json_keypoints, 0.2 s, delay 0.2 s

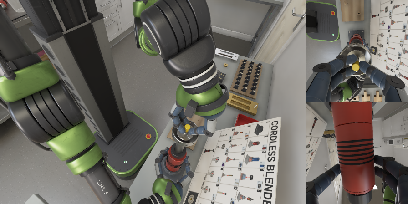R 478 -82 902, -32 94 -13, -95 -33 0, 53, tips 0 -35 145, 12 36 146, -12 36 146. L 479 -76 1108, 0 0 -100, 100 2 0, 3, tips 0 11 145, 12 -9 147, -12 -8 146. Base. Camera 521 -265 1434, -38 47 -79, 78 63 0
{"right": {"points": [516.6, -194.1, 917.7, 512.6, -69.7, 901.6, 443.2, -93.6, 901.4], "thumb": [0.0, -34.9, 144.9], "index": [11.5, 35.6, 146.5], "middle": [-11.5, 35.5, 146.5]}, "left": {"points": [478.4, -76.1, 1227.5, 489.9, -76.0, 1107.6, 467.1, -76.5, 1107.5], "thumb": [0.0, 11.3, 145.1], "index": [11.5, -8.9, 146.5], "middle": [-11.5, -8.4, 145.8]}, "base": [0.0, 0.0, 0.000]}

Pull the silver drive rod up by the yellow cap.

{"right": {"points": [516.6, -194.3, 917.7, 505.8, -72.2, 901.7, 450.1, -91.4, 901.4], "thumb": [0.0, -19.6, 141.9], "index": [11.5, 20.9, 143.7], "middle": [-11.5, 20.9, 143.7]}, "left": {"points": [478.8, -76.4, 1245.1, 489.0, -76.3, 1125.1, 469.0, -76.7, 1125.1], "thumb": [0.0, 7.1, 143.4], "index": [11.5, -5.0, 144.9], "middle": [-11.5, -5.0, 144.5]}, "base": [-0.1, 0.0, 0.000]}
